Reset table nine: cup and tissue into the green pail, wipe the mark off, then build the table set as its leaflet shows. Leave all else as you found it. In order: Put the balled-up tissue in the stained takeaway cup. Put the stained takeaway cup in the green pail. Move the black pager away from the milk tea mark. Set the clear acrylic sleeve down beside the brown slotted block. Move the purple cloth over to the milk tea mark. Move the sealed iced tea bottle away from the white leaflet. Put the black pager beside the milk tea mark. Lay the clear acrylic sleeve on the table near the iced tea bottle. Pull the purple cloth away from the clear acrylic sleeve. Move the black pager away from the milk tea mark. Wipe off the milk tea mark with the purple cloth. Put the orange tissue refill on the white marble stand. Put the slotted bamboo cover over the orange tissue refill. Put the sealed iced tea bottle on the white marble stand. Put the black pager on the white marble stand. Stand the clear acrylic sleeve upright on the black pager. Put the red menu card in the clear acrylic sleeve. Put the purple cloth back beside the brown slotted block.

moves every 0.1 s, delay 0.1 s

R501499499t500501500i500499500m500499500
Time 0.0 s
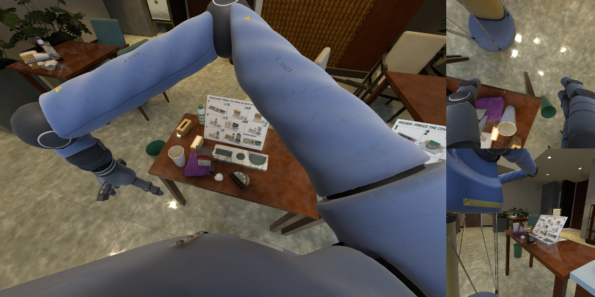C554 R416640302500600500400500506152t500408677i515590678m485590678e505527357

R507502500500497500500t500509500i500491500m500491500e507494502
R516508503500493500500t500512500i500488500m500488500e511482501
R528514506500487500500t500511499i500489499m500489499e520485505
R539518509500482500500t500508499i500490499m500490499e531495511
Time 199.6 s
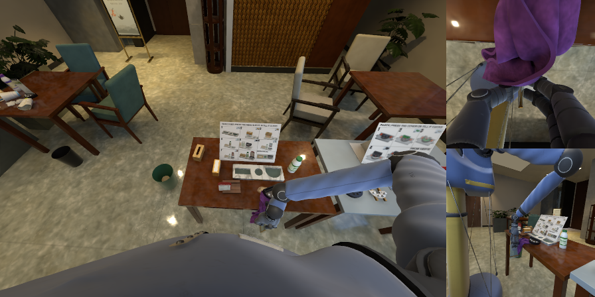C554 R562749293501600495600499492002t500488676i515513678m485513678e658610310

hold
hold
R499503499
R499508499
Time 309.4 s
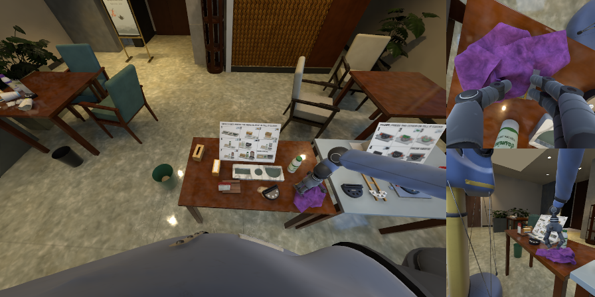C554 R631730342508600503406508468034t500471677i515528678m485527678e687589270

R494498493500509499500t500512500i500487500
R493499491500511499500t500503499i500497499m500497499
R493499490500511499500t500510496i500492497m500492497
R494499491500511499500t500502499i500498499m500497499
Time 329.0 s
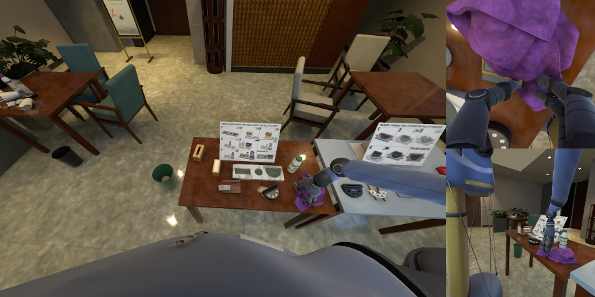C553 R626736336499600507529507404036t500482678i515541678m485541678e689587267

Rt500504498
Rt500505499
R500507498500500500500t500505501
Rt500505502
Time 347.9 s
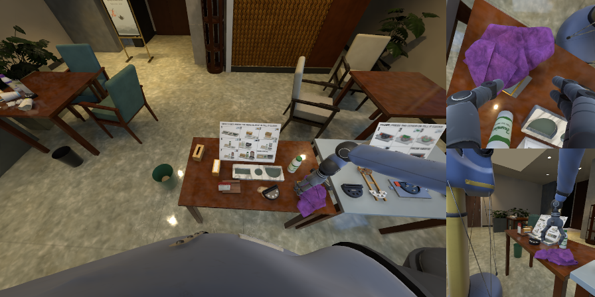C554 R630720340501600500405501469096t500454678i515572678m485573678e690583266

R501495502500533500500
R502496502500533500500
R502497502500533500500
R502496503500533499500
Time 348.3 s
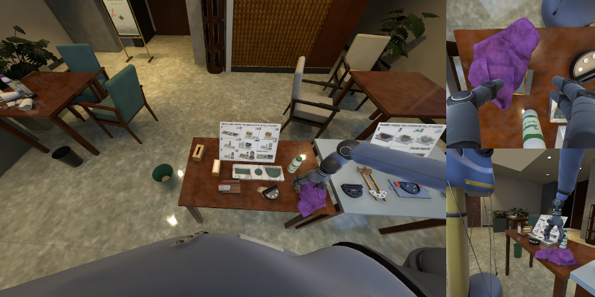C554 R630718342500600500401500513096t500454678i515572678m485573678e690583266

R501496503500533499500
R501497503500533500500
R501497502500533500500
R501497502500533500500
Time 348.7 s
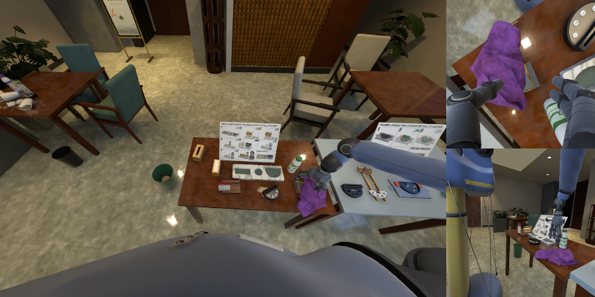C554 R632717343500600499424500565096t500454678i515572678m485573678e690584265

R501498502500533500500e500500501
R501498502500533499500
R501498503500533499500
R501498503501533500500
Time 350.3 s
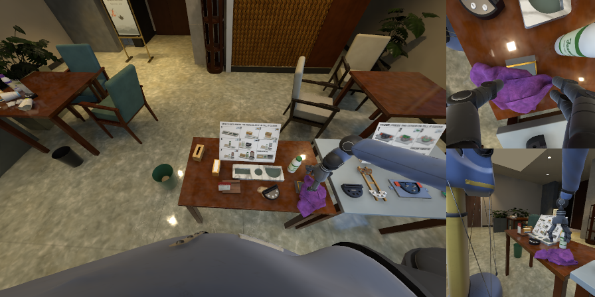C554 R634717347500600499538501593096t500454678i515572678m485573678e689585265

Ri500488500m500488500
Ri500488500m500488500
Ri500488500m500488500
Ri500488500m500488500
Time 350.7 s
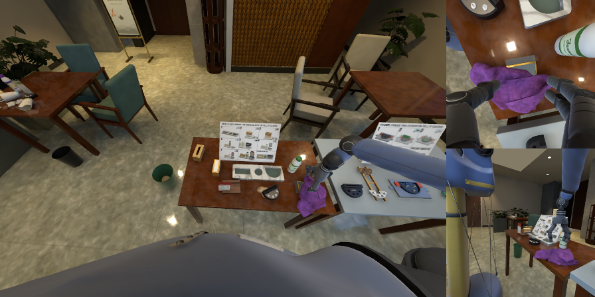C554 R634717347500600499538501593091t500449676i515561678m485562678e689585265

Rt500489500i500488500m500488500
Ri500488500m500488500
Ri500489500m500488500
Rt500511500i500499500m500499500
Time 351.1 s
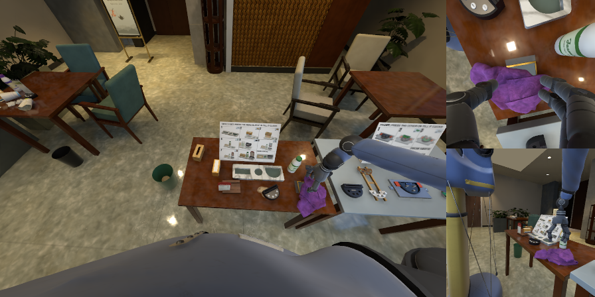C554 R634717347500600499538501593082t500441676i515546678m485546678e689585265

Rt500505500i500498500m500498500
Rt500512500i500497500m500497500
Rt500512500
Rt500512500
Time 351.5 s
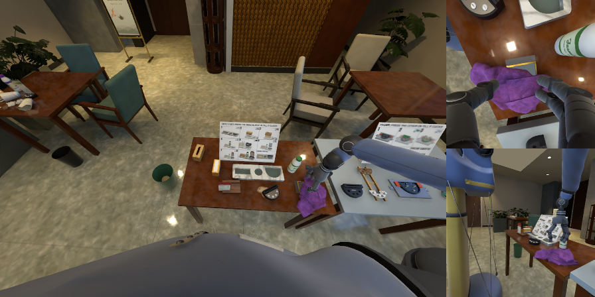C554 R634717347500600499538501593071t500447677i515541678m485541678e689585265

Rt500504500i500495500m500496500
Rt500511498i500489498m500489498
Rt500503500i500498500m500498500
Ri500504500m500503500
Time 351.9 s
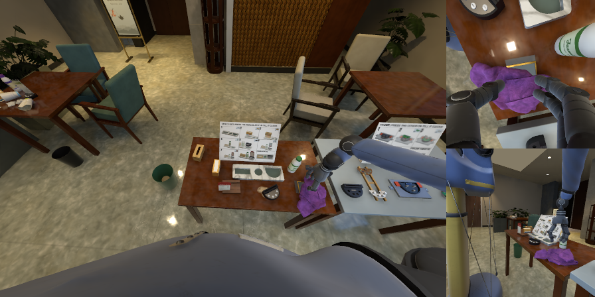C554 R634717347500600499538501593057t500457677i515537678m485537678e689585265

Ri500506501m500506501
hold
hold
Rt500511500i500513500m500513500
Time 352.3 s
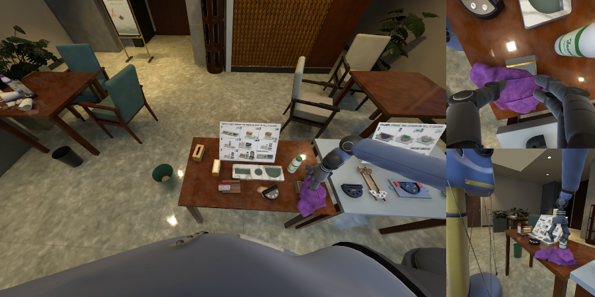C554 R634717347500600499538501593054t500461677i515537678m485537678e689585265

Rt500513501i500516501m500516501
Rt500513500i500516500m500516500
Rt500511500i500512500m500512500
Ri500507499
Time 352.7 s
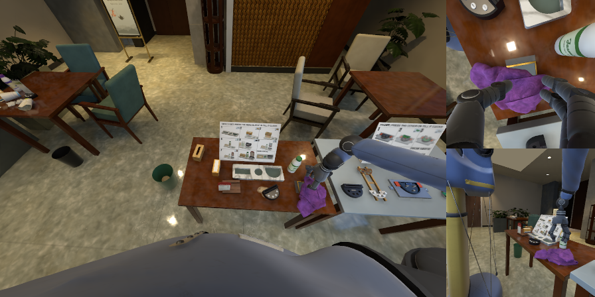C554 R634717347500600499538501593057t500474677i515553679m485553679e689585265

hold
hold
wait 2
R498504501498495500500
R497509502495488501500
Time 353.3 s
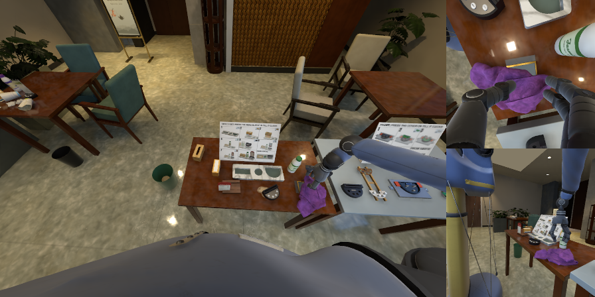C554 R634717347500600499538501593056t500480677i515558678m485558678e689585265

R497514504492483502500
R498517505491480502500
R497516503493482501500
R497513501495487500500
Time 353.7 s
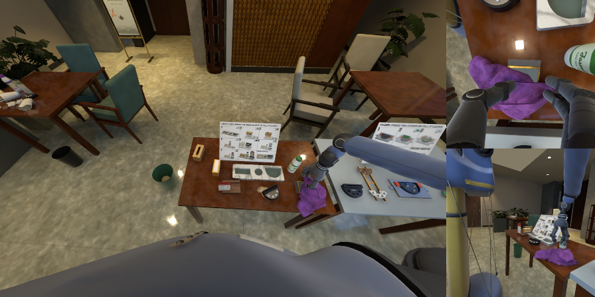C554 R634723348498599489514511598056t500480677i515558678m485558678e685591274

R498511500497493500500
R499510499
R500511499
R499511499
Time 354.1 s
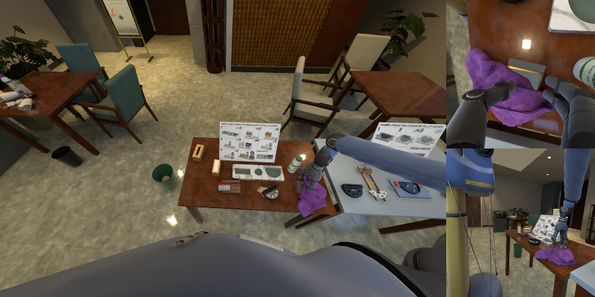C554 R633729348499599483502517599056t500480677i515558678m485558678e682595279

R499511499
R499509500
R499505500
hold
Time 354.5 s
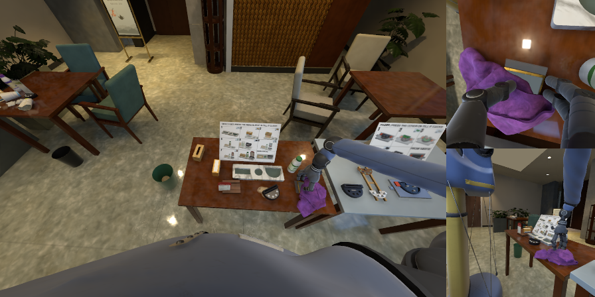C554 R633735348499599483502517599056t500480677i515558678m485558678e680598280

hold
hold
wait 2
R499503499502500500500
R499506499503500499500
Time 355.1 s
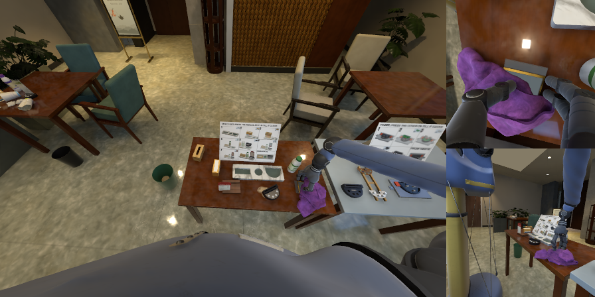C554 R633735349499599484502516599056t500480677i515558678m485558678e680598280

hold
R499503498501500500500
hold
hold
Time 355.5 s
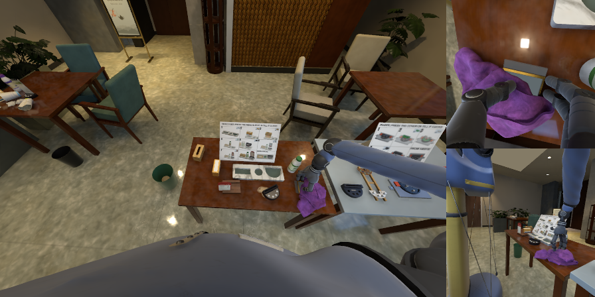C554 R634736349500599486502514599056t500480676i515558678m485558678e681598279

hold
Ri500492500m500492499
Ri500484500m500483499
Rm500484500
Ri500484499m500487500
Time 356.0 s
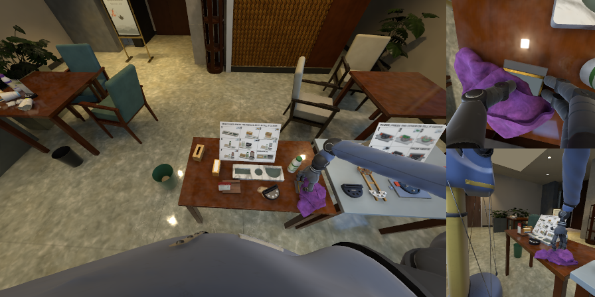C554 R634736349499599485502515599050t500479676i515554678m485551678e681598279

Ri500483498m500488500
Ri500484498m500488500
Ri500486498m500488499
Ri500486499
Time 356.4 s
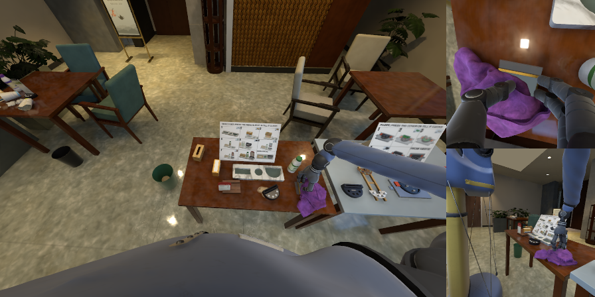C554 R634736349499599486502514599038t500478677i515541677m485538678e681598279

Rm500493499
Rm500497499
Ri500490499m500501498
Ri500491499m500504498
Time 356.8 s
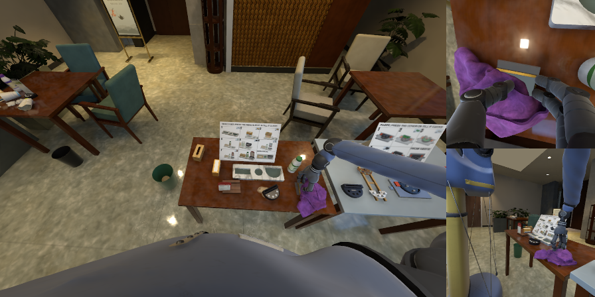C554 R634736349499599486502514599037t500476677i515537678m485535678e681598279

Ri500501500m500504500
Ri500502499m500504501
Ri500503499m500502501
hold
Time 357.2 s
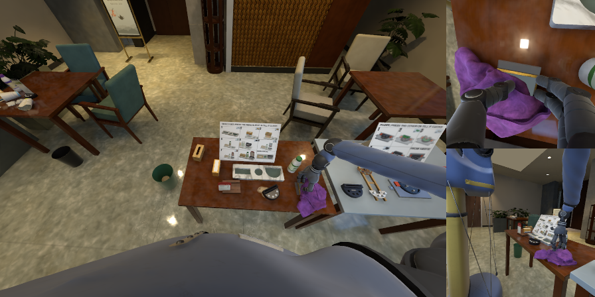C554 R634736349499599486502514599039t500478677i515539678m485539678e681598279

R500503499499500500500
R500504500496500500500i500499501
R499504500495500500500i500497502
R499504499495499499500i500495503
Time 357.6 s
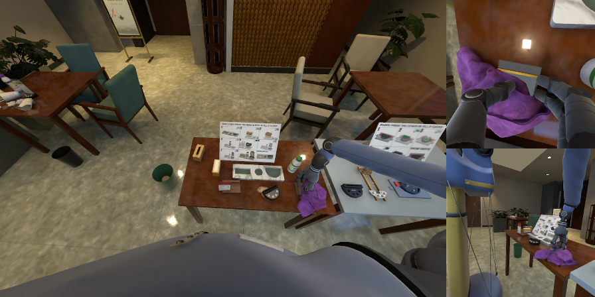C554 R634736350499598482502518598039t500478677i515539677m485539678e680599281

R499505497496499499500i500494502
Ri500495502
Ri500497502
Ri500499502
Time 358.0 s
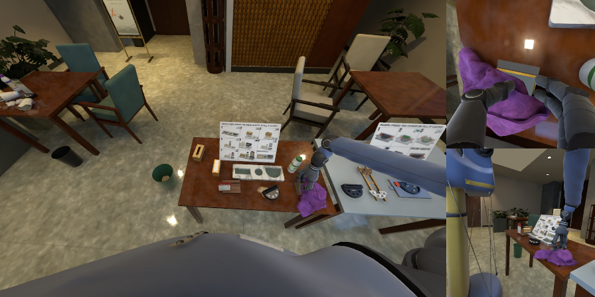C554 R634736350499598480502520598038t500478677i515536678m485539678e679600283

Ri500501502
Ri500502502
Ri500504502
Ri500493502m500491501
hold
Rm500490501
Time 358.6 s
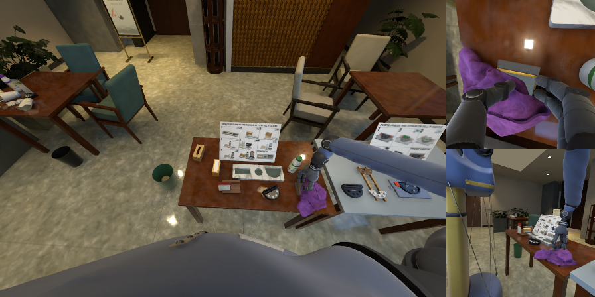C554 R634736350499598480502520598036t500478677i515537678m485538678e679600283

Rm500489500
Rm500489499
Rm500488498
Ri500497502
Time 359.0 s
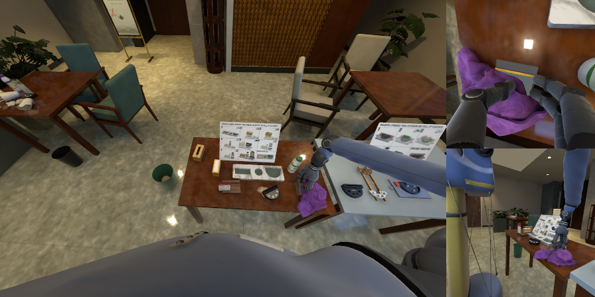C554 R634736350499598481502519598030t500478677i515532679m485529679e679600283

Ri500496502m500491499
hold
hold
hold
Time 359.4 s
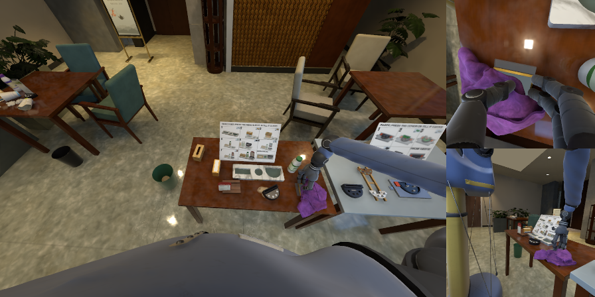C554 R634736350499598480502520598027t500478677i515530680m485526680e679600283

hold
hold
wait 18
R499499494
R499491494e500495504
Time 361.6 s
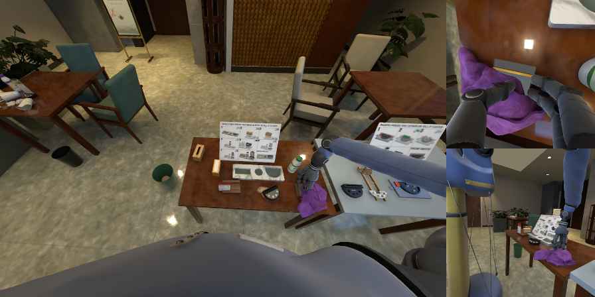C554 R634736350499598480502520598026t500478677i515529680m485525680e679600283

R499482497i500499501m500493498e502487507
R499477499i500498500e504482506
R499480499e503486504
R499485499
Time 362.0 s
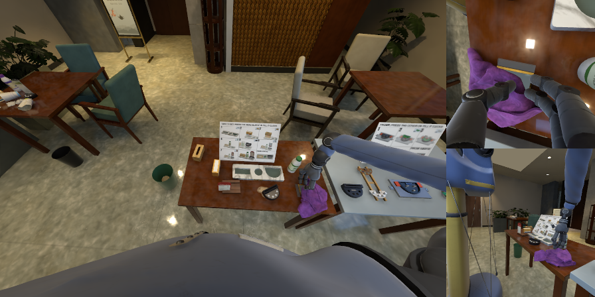C554 R633730349500598479502521598021t500479677i515527681m485518678e680594284

R498491499i500499500m500499500
hold
hold
hold
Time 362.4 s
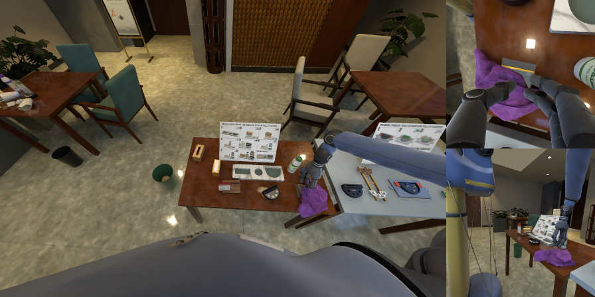C554 R633726349500598478502522598020t500479677i515526681m485517678e681592284

hold
R499499496501494501500t500497499i500497497m500505500
R499500492502486502500t500488499i500505497m500514500
R500501487504479502500t500480500i500514498m500521500
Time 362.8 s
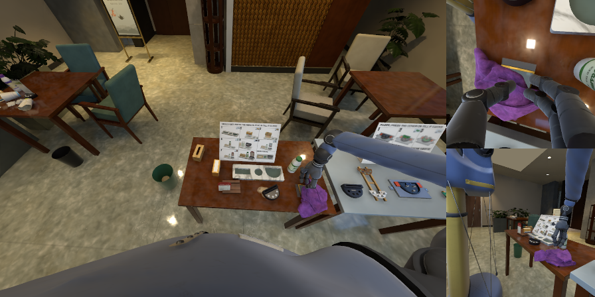C554 R633726348500598478498522598020t500479677i515525680m485518678e681592284

R500501484505474503500t500475500i500523499m500525500
R500500483505471503500t500481500i500520500m500520500
R500500483506470503500i500512500
R500501482506470503500
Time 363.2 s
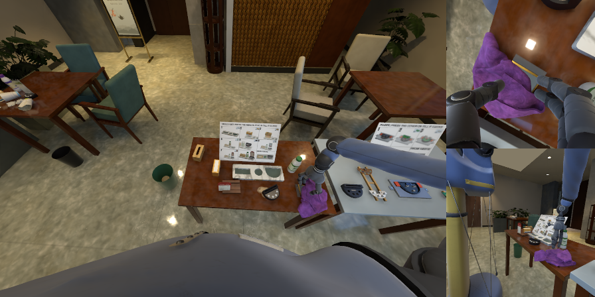C554 R634727342503599485461515591067t500454677i515544678m485543678e684590277

R500502482505470503500
R499501484505471503500e510488479
R500501485505474503500
R500500488504481503500
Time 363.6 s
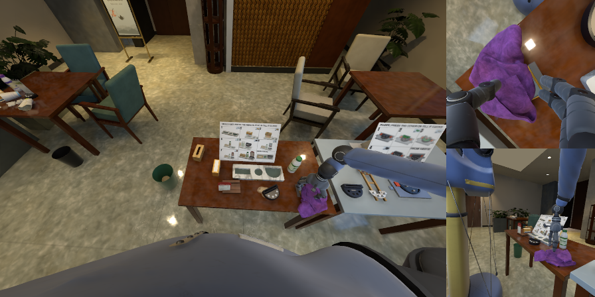C554 R634728336503600495424506565076t500450676i515548678m485548678e689585268

R500499492502487502500
R500499495501493501500
hold
hold
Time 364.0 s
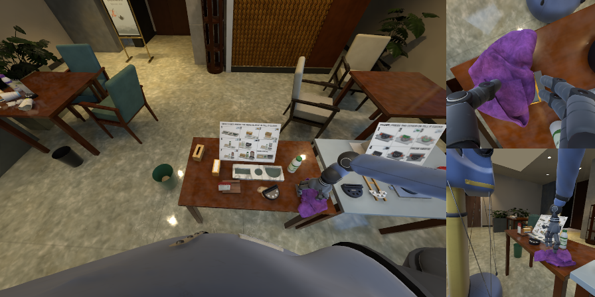C554 R634729333501600499412501547076t500450676i515548678m485548678e691583263

hold
R499507496500501500500
R499515494500502500500
R499516494500502500500
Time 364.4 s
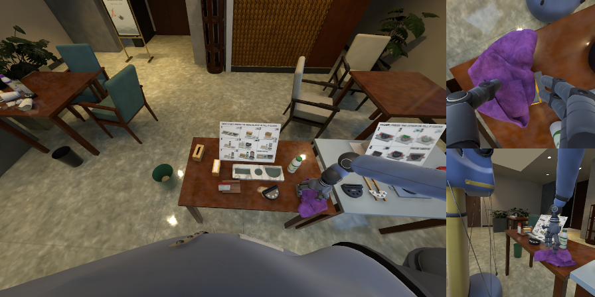C554 R634730332501600499412501548076t500450676i515548678m485548678e691583262

R499512497
R499509497
R499508498
R499508499501500500500
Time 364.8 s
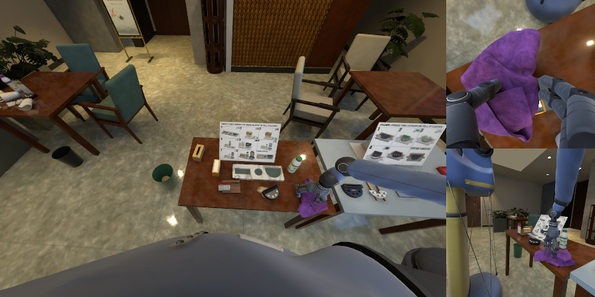C554 R634736331501600499413501549076t500450676i515548678m485548678e690586263

R500509499
R501509498
Rm500502502
hold
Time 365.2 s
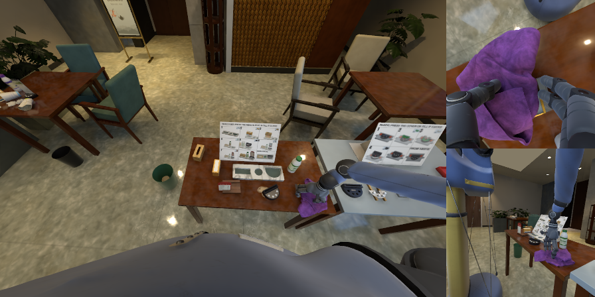C553 R634738331499600501413499549076t500450676i515548678m485547677e691586262

Rm500503502
Rt500500501m500503503
hold
Ri500501500
Rm500503503
Rm500504503
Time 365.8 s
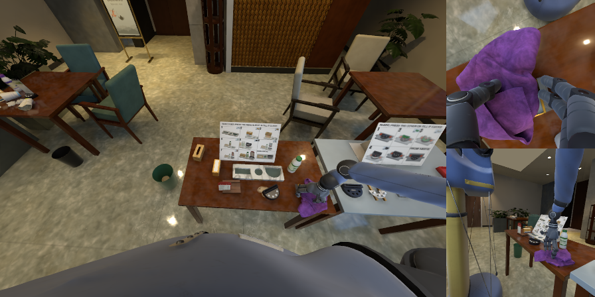C553 R635738331499600502413498549076t500450677i515549678m485548677e691586262

hold
Ri500499500
Rt500499500
Rm500504503
Rm500505503
hold
R500508499497501498500
hold
Rm500506503
hold
R500510498498501500500
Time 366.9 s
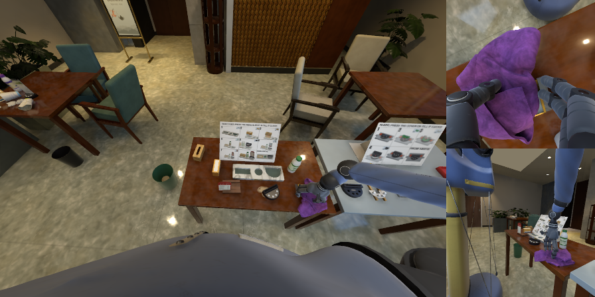C553 R635738331498600502413497549076t500450677i515549678m485548678e691586262

R501511498499501502500
R501511498499500502500m500507502
R500511499499500502500t500498500
hold
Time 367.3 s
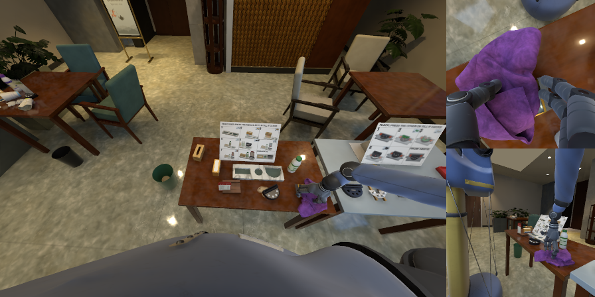C553 R635738331495600504413494549075t500451676i515549678m485549679e692585260

Rt500497501
hold
Rm500506501
hold
R499511499500501501500t500494501i500502500m500508500
R501511498t500484501i500511500m500517499
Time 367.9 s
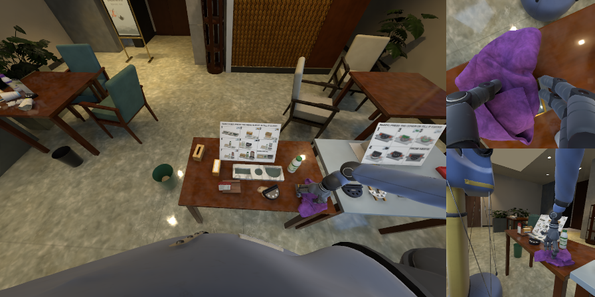C553 R635738331495600504413494549075t500451676i515549678m485549679e692585260

R504511496t500476501i500515500m500524499
R507510494t500473501m500521498
R509510493t500471500i500507500m500510499
R507511493t500474499i500505500m500496500
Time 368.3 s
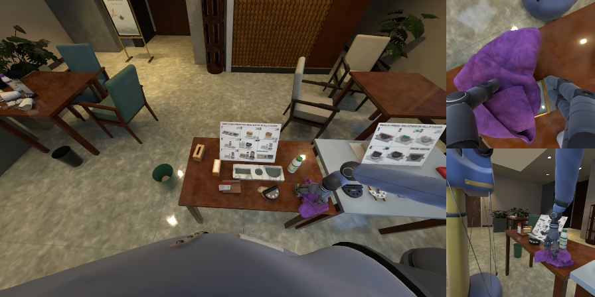C553 R636738331496600503413495550094t500447676i515559678m485568678e692585259

Rt500478498m500491501
Rt500482498
Ri500503500
R501510495501500504500t500489498m500496500
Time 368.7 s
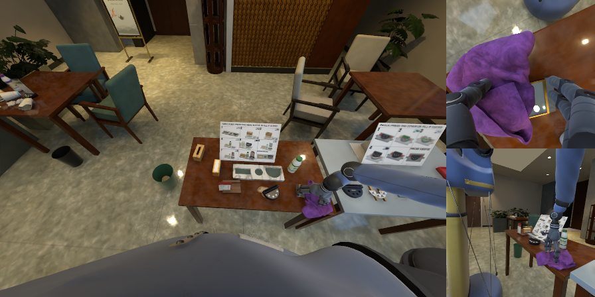C553 R638738330497600502413496549114t500429677i515564678m485567678e692585259

Rt500491498
Rt500494499m500496500
Rt500496500i500499500
Rt500498500i500498500m500496501
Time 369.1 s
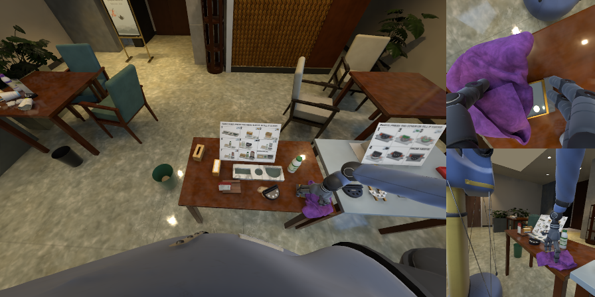C553 R638738330497600502413496549117t500426675i515566678m485565677e692585259

Rt500499501
Rt500500501
Rt500501501
Rt500502501m500495501
Rt500503501
Rt500504501
Rt500505502m500494502
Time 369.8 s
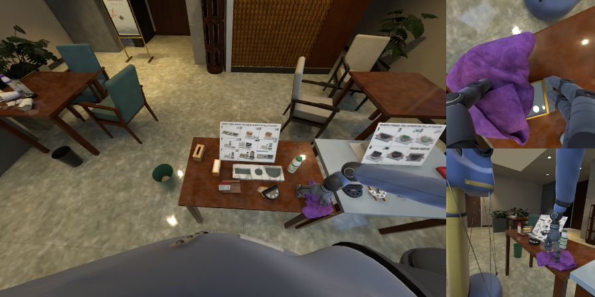C553 R638738330497600502413496549113t500429676i515564678m485565677e692584259

Rt500504502i500502500m500496502
R501510497t500495502i500510500m500506502
R502510497t500484501i500515500m500517501
R503511498500500502500t500478501i500517501m500524501
R505512498t500478499m500523498
